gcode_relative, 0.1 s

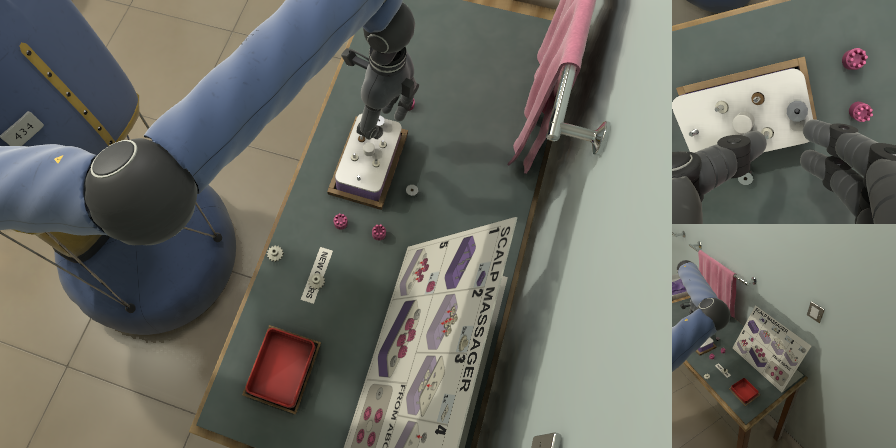R 681 313 122, 0 1 -100, 12 99 1, 32, tips 0 -28 176, 15 27 178, -15 27 178. Camera 942 -239 1114, -23 30 -93, 87 48 -5

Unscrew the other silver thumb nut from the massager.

G91 G1 X-4.6 Y3.1 Z-0.3 A0.0 B0.4 C-8.7 S32.1
